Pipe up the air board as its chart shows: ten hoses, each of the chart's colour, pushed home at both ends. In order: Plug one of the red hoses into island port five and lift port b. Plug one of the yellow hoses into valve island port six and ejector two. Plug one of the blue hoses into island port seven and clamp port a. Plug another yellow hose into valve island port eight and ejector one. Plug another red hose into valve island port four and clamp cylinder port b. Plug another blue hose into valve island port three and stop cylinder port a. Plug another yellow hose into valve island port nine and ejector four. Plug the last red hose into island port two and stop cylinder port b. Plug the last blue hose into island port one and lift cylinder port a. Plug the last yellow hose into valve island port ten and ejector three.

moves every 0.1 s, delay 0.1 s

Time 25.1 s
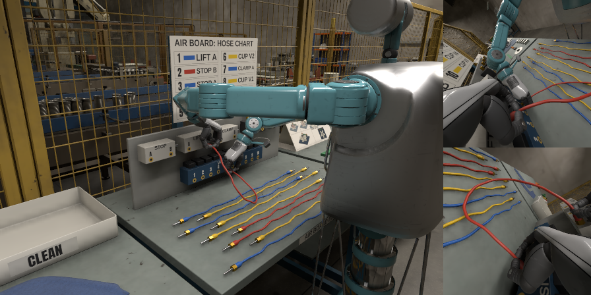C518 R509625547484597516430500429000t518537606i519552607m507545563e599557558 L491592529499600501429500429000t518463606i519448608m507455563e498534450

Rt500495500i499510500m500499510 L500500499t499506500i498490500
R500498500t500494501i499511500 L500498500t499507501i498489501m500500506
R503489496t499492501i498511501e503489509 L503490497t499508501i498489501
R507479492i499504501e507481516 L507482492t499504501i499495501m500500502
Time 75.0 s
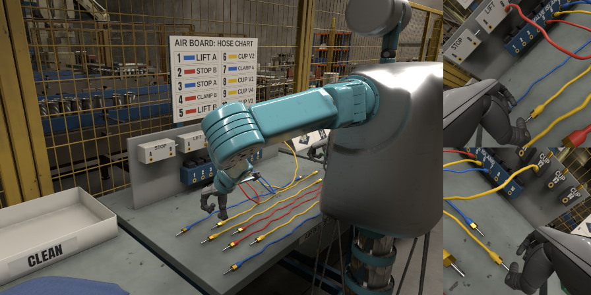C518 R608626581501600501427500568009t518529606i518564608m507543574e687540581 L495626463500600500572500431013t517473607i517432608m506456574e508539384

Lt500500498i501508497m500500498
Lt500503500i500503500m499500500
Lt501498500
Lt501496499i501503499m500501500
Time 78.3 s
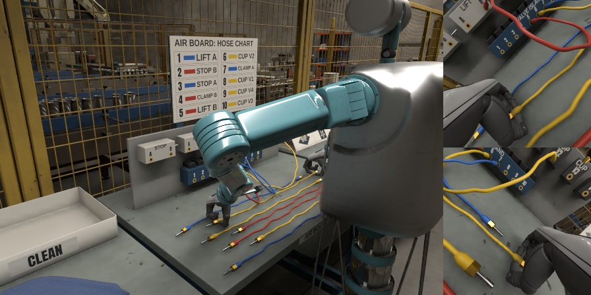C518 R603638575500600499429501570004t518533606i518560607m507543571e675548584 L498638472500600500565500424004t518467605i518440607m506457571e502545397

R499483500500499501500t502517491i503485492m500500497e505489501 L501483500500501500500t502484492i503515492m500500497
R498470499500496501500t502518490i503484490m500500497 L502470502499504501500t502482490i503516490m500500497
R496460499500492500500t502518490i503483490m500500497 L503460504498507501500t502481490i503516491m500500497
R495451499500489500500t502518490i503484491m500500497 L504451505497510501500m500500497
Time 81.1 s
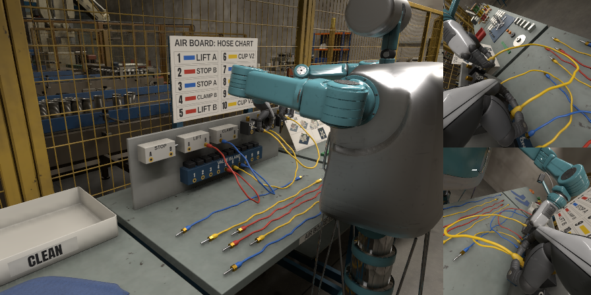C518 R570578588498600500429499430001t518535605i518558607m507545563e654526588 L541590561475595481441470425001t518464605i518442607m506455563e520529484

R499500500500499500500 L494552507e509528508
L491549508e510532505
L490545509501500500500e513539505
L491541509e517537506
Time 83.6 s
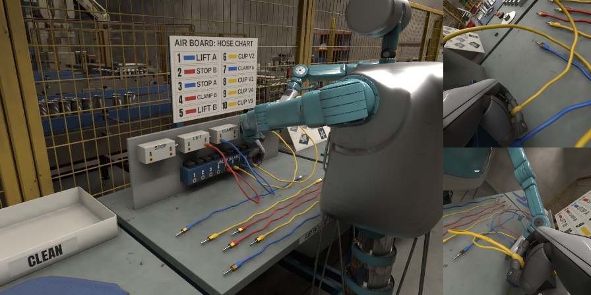C518 R570578588498600500429499429001t518535605i518558607m507545563e653526588 L534626568474595483439471427001t518464606i519442607m506455562e539554493

L500497501502504502500t500490495i502511494
L499497501502505502500t501490495
L498497500502506503500t501491495i502510495
L499497501503505503500i502509495
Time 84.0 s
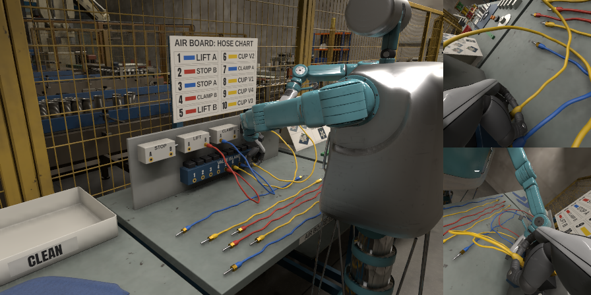C518 R570578588498600500429499429001t518535605i518558607m507545563e653526588 L533625568470595488434470431002t518465606i518442607m506455562e536553492

L498497502504505503500
L496498503504504504500
L495499504504502504500
hold
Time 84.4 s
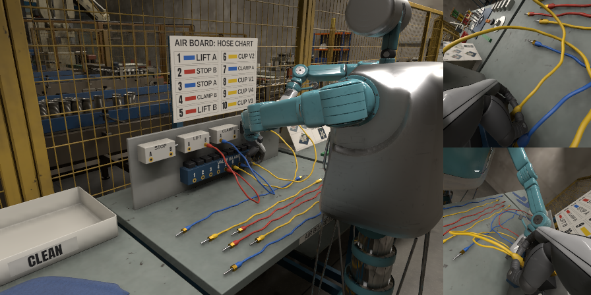C518 R570578588498600501429499429001t518535605i518558607m507545563e653526588 L532624570465593495432470433002t518465606i519442607m506455562e533553490

Lt500492496
hold
hold
Lt500496498i501505498
L499499501t500499500i500501500
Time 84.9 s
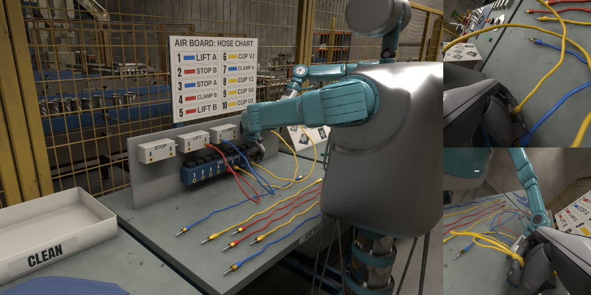C518 R570578588498600501429499429001t518535605i518558607m507545563e653526588 L531624570464593495432471433002t518465606i519442607m506455562e532553490

Lt500501500i500499500
Lt500501500i500498500
Lt500502500i500498500
Lt500503501i500497500
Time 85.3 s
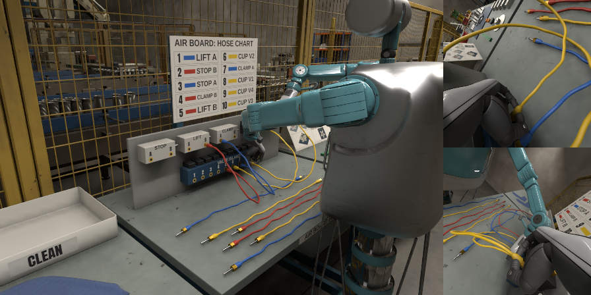C518 R570578588498600501429499429001t518535605i518558607m507545563e653526588 L531624570464593496432471433005t518467606i519440608m506455562e533553490

Lt500503499
hold
Li499498500m500501505
Lt499500501m500502507
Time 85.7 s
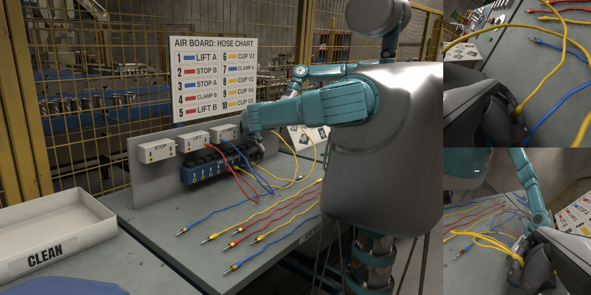C518 R570578588498600501429499429001t518535605i518558607m507545563e653526588 L531624570464593496432471433009t518470606i519437608m506455562e533553490

L502501498t499500501m500501508
L506501495m500501507
Rt502517491 L508501492m500500505
L508501491
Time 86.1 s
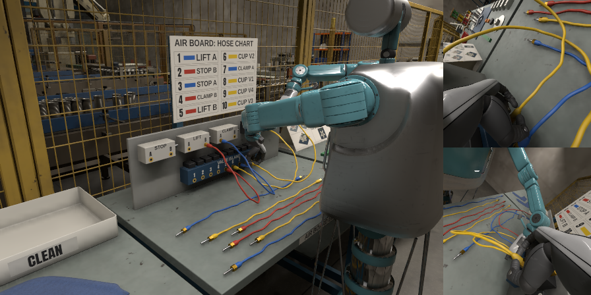C518 R570578588498600500429499429001t518535606i518558607m507545563e653526588 L533624568464593496432471433009t517470607i518436608m506457572e530553488

L506501493500499500500
Lm500500501
hold
L500500500500500500500
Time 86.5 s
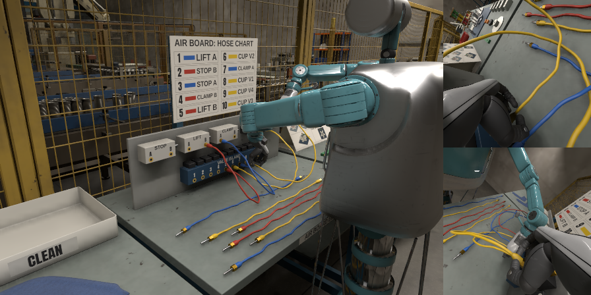C518 R570578588498600500429499429001t518535606i518558607m507545563e653526588 L535625567464593495433470432009t517470607i518436608m506457574e527553486

Lt500495500i500505500
hold
Li500505500
Li501505500
Lt500499500i501505500
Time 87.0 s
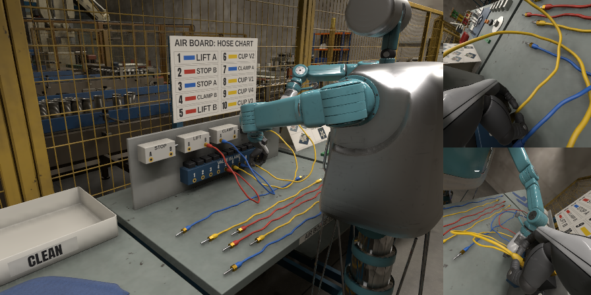C518 R570578588498600500429499429001t518535606i518558607m507545563e653526588 L535625567464593495433470432003t517466607i518440608m506457574e527553486

Lt500499500i501505500
Lt500498500i500505500
Lt500497500i500505500
Lt500496500i500505499
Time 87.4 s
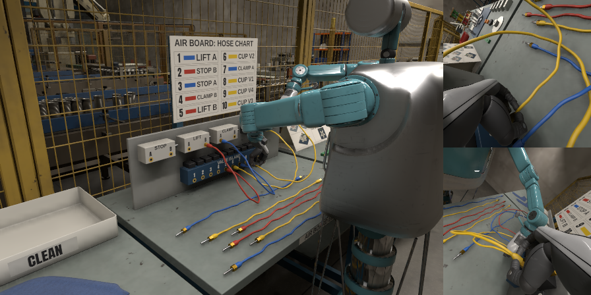C518 R570578588498600501429499429001t518535606i518558607m507545563e653526588 L535625567464593495433470432000t517465607i519445608m506457574e527553486

Li501506498
L500500500t500499498i500502498
Lt501491495i502509494m500500499
L498500502t502484490i503516489m500500497
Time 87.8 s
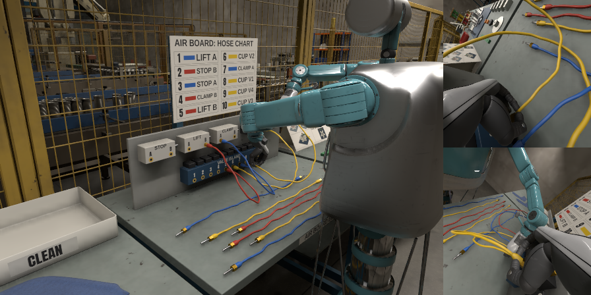C518 R570578588498600501429499429001t518535606i518558607m507545563e653526588 L535625567464593495433470432000t517464607i519446609m506457574e527553486

L495500505t503479486i505520485
L492500508t503480487i504519486m500500497
L491500509m500500497
L490500509m500500497
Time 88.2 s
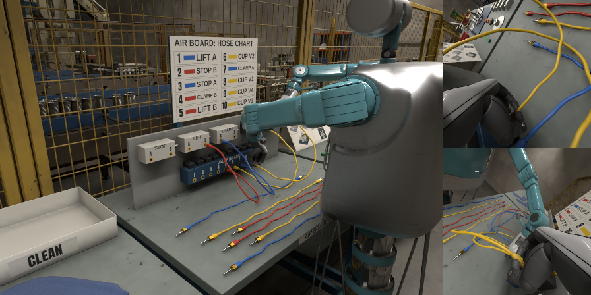C518 R570578588498600501429499429001t518535606i518558607m507545563e653526588 L534625568464593495432470432000t518463606i519447608m506457571e530553488

L488500510m500500497
L490500508m500500497
L493500505m500500497
Lm500500497
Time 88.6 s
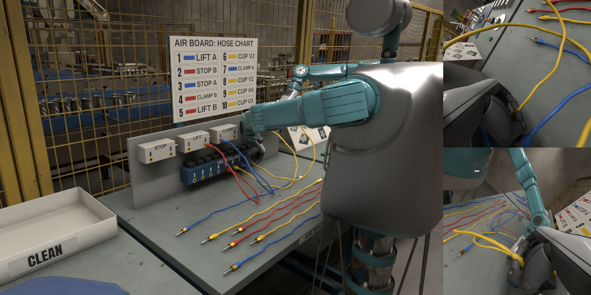C518 R570578588498600501429499429001t518535606i518558607m507545563e653526588 L532625571464593495432471433000t518463606i519447607m506456567e535554491

Lm500500497
Lm500499498
Lm500499498
hold
R498501502 Lm500499499
R498502503
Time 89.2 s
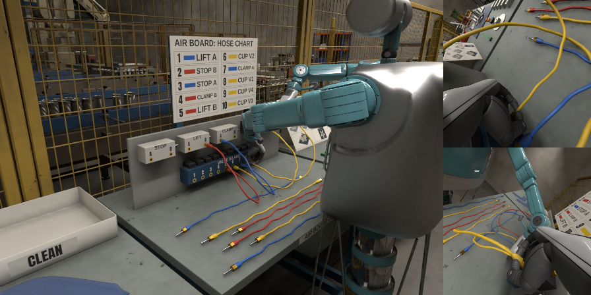C518 R570578588498600501429499429001t518535606i518558607m507545563e653526588 L532625571464593495432471433000t518463605i519448607m506455563e535554491

R498502503
hold
hold
L497500501
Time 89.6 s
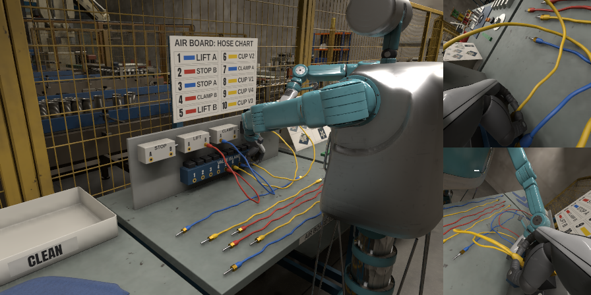C518 R570578588498600501429499429001t518535606i518558607m507545563e653526588 L532625571464593495432471433000t518463605i519448607m506455562e535554491

L500500499t502484492i503514491m500501502
L500500499t500495497i500502497m500502507
L500499500t500504500i499492500m500501507
L503491497t500506501i499489500
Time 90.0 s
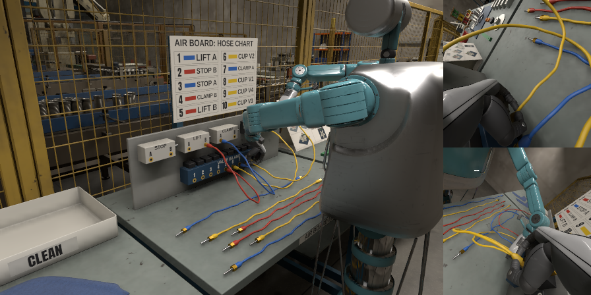C518 R570579589498600501429499429001t518535606i518558607m507545563e653526588 L532625570464593496433471432000t518464605i519447607m506457566e533554490

L507481493t500507502i499489501m500500502
L509472490i499494501m500500502
L509464489t500501500i500499500m500500505
L508456490i500501500
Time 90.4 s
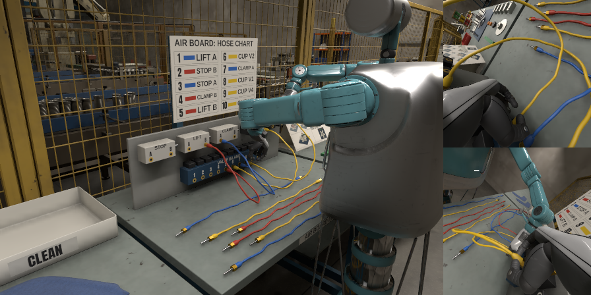C518 R570579589498600500429499429001t518535606i518558607m507545563e653526588 L536614566464593496433471432009t518470607i518436608m506456571e524548485

L507451491
L506449491
R498500499 L505449490500500499500e488471492
R490501494 L500451485502500497500
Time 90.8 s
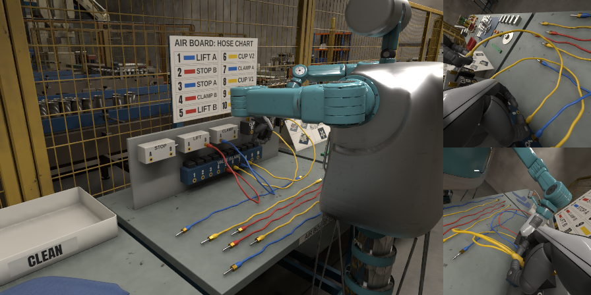C518 R569579589498600500429499429001t518535606i518558607m507545563e653526588 L538593562464593496433471432008t518469606i518437608m506456574e517536482

R479502487e482495499 L492456479504500495500
R467504480 L483470473506500492500
R459504475 L476483471508500490500
R456506473 L472493470509500489500
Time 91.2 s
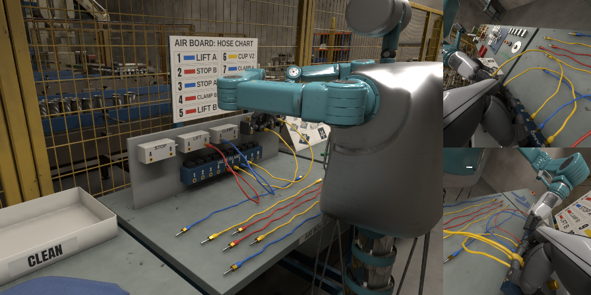C518 R559580582499600500429499429001t518535606i518558607m507545563e646525588 L534579554471596503431482430008t518469606i518437608m506456574e509532472

R458507475 L473497472508500489500
R468517483e469506492 L481499480506500492500e485509467
R480526492 L490500489503500495500
R491529499 L496500496501500498500
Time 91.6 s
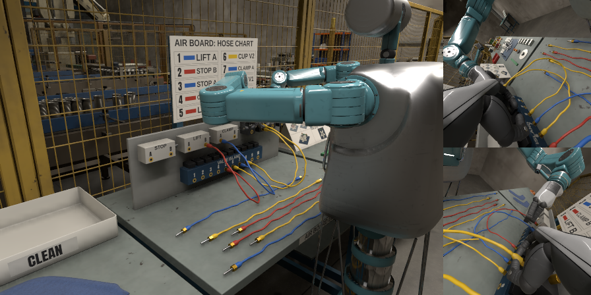C518 R544585573499600501429500429001t518535606i518558607m507545563e630527585 L525578544484598514429499429008t518469606i518437608m506456574e499537454

R498525501
R500514501
R500504500
hold
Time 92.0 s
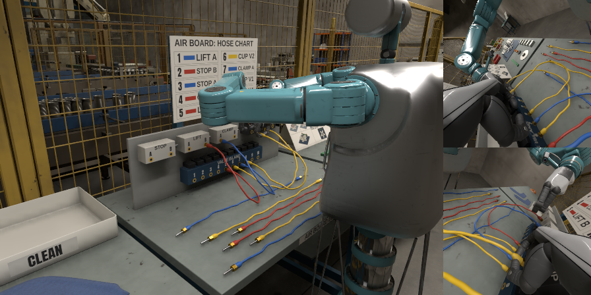C518 R543594573499600500429499429001t518535606i518558607m507545563e627533584 L525578543485598515429500429008t518469606i518437608m506456574e498537452

Rt502516492i504483488
hold
R500500500
hold
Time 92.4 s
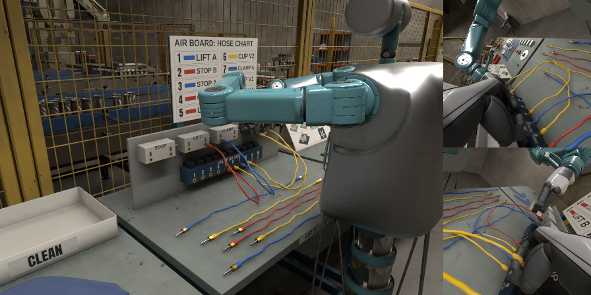C518 R543594573498600501429499429001t518535606i518558607m507545563e627533584 L525578544485598515429500429008t518469606i518437608m506456574e498537452

R501499498 L501500500
hold
hold
hold
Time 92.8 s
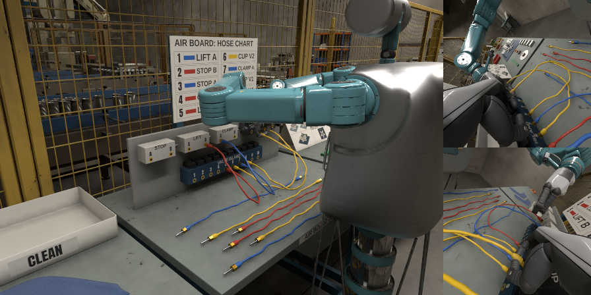C518 R543593573498600501429499429001t518535606i518558607m507545563e628532584 L525578544485598515429500429008t518469606i518437608m506456574e498537452

hold
R497501501500499499500
R495501502501498499500
R494500503
R495500504
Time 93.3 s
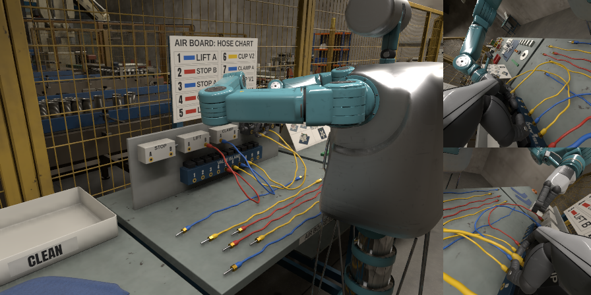C518 R541594574499600501431500428001t518535606i518558607m507545563e625533583 L525578544485598515429500429008t518469606i518437608m506456574e498537452

R497500503
hold
hold
hold
R496497504t501514493i503485490
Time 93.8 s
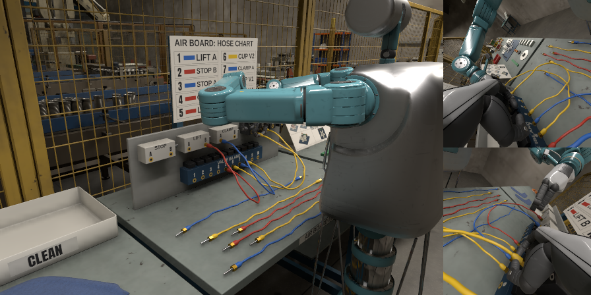C518 R540594574499600501431500428001t518535606i518558607m507545563e624533582 L525578544485598515429500429008t518469606i518437608m506456574e498537452

R492495508t501512494i503486491
R493496505t501510495i503487492
R497498503500501501500t500510496i502488493
Rt500509496i503489493
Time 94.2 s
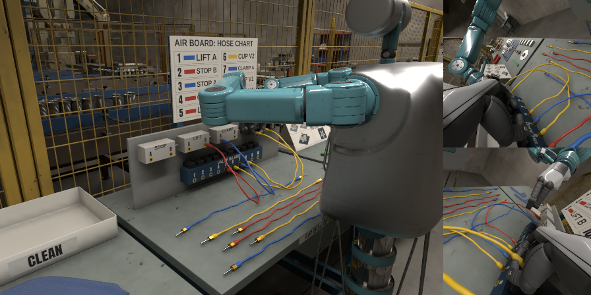C518 R538592576499600501431500428002t519534606i518558607m507545563e622533581 L525578543485598515429500429008t518469606i518437608m506456574e499537452

hold
Ri499491494
hold
hold
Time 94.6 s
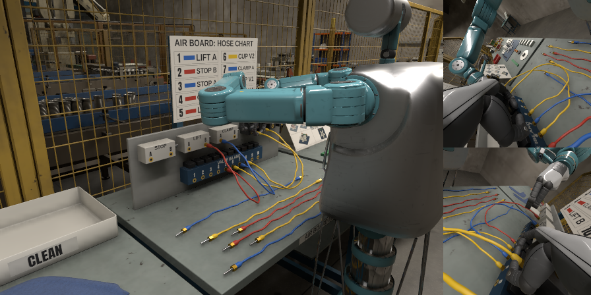C518 R538592576499600501430500429002t519534607i522557607m507545563e622533582 L525578543485598515429500429008t518469606i518437608m506456574e498537452

hold
R499500501t501507497i501493496
Rt501502499i501498499
Rt500499500i501500500
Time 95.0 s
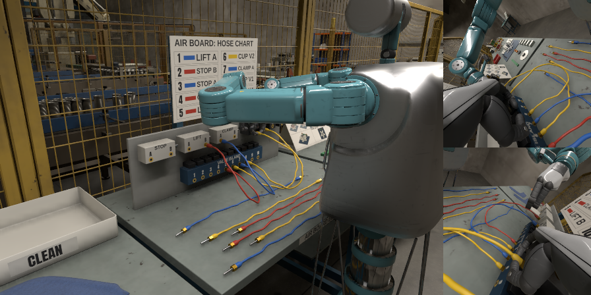C518 R538592576499600501430500428003t518533607i519558606m507545563e622533581 L525578543485598515429500429008t518469606i518437608m506456574e498537452

Rt500499500i500501500
Rt500498500i500502500
Rt500497501i500503500
Rt500496501i500503500
Rt500498500m500500501
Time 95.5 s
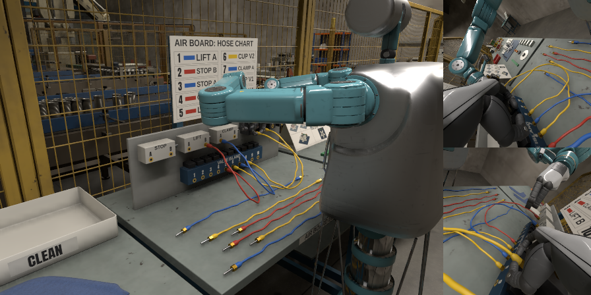C518 R538592576499600501430500429007t518530608i519561607m507545563e622533581 L525578544485598515429500429008t518469606i518437608m506456574e498537452

R501500499t500500499i499502501m500499505
R506501493i499502501m500498507e507494503
R512501488500501500500m500499507
R510500490m500500506
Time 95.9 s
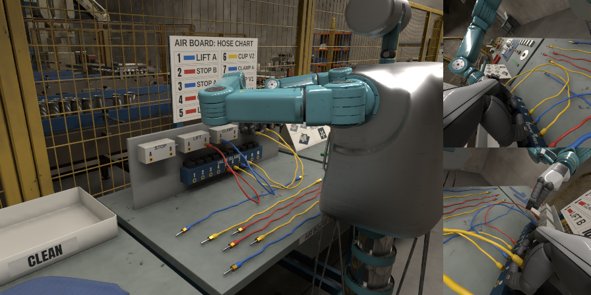C518 R540592575499600501430500429009t518529607i518563608m507543569e625531583 L525578544485598515429500429008t518469606i518437608m506456574e499537452

hold
Rm500501503
Rt499503499i500497500
Rt499506499i500495500
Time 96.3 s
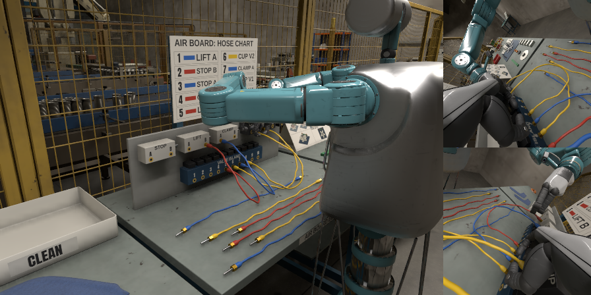C518 R541592573499600501429500429009t518530607i518564608m507544573e626531583 L525578544485598515429500429008t518469606i518437608m506456574e499537452

hold
Ri500495500
Ri501495500
Ri501495500
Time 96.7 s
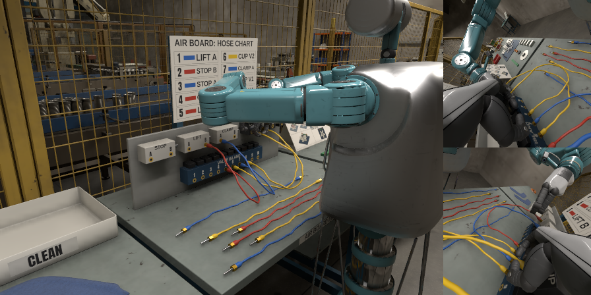C518 R542592573499600501429500429001t517535606i518558608m507544574e626531583 L525578544485598515429500429008t518469606i518437608m506456574e499537452

Rt501502500i501495500
Rt500503500i500495500
Ri500495499
Rt500504500i501495499
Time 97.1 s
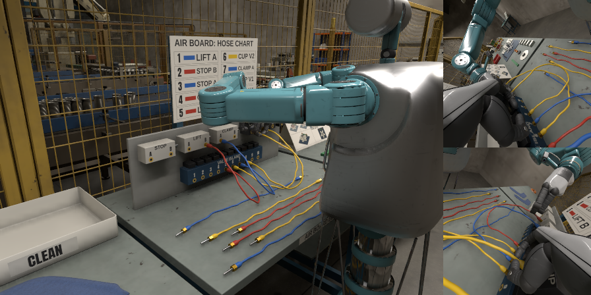C518 R542592573499600501429500429000t518536607i519554609m507544574e626531583 L525578544485598515429500429008t518469606i518437608m506456574e499537452

R499501501t500500499i500498499
R497501504t501508495i502491494m500500499
R494500506t502516490i503484489m500500497
R492499508t503521487i505481485
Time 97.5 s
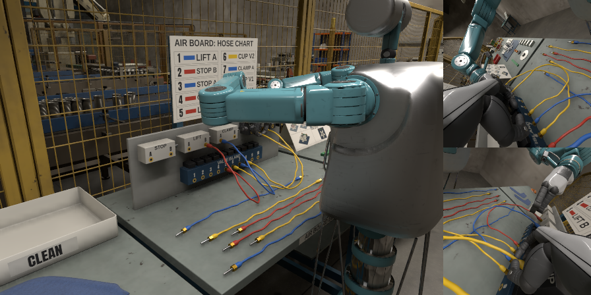C518 R541593573499600501430500429000t518536606i519552608m507544574e625532583 L525578543485598515429500429008t518469606i518437608m506456574e499537452

R491500510m500500497
R491500511m500500497
R491500512i504482487m500500497
R493500510m500500497
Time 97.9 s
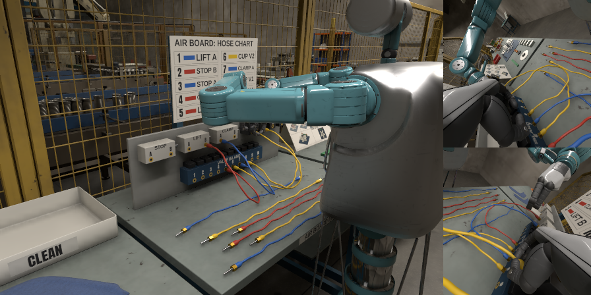C518 R538592575499600501430500429000t518537606i519552608m507544570e622533581 L525578543485598515429500429008t518469606i518437608m506456574e499537452

Rm500500497
Rm500500497
Rm500500497
Rm500500497
hold
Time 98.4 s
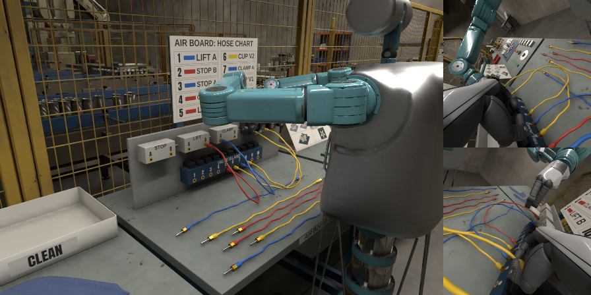C518 R538592576499600501430500429000t518537606i519552608m507544566e621533581 L525578543485598515429500429008t518469606i518437608m506456574e499537452

Rm500501498
L498502503
hold
L498502502
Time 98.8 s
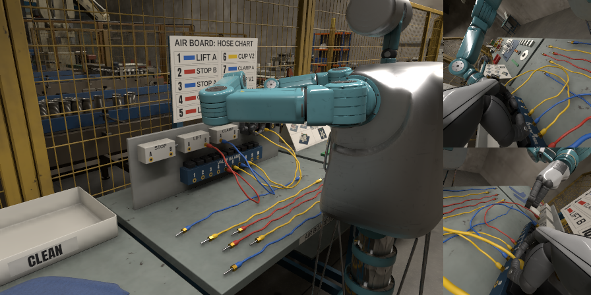C518 R538592576499600501430500429000t518537606i519552608m507545563e621533581 L525578543485598515429500429008t518469606i518437608m506456574e499537452

hold
hold
hold
R499500502t502517489i504484488m500500501
R501500499t501509495i501495494m500499505
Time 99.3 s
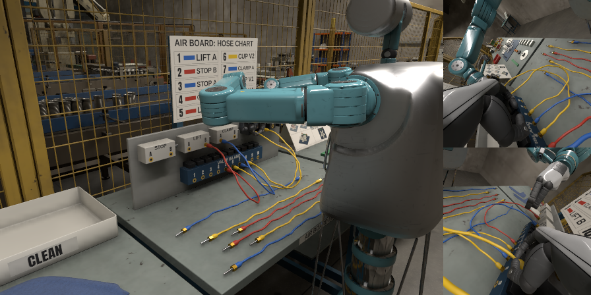C518 R538592576499600501430500429000t518537606i519552608m507545563e621533581 L525578544485598515429500429008t518469606i518437608m506456574e499538452

R501500500t500498500i499507499
R501498500t500494501i499511500m499499506
R503490496t500492502i499511501
R507480491t499493501
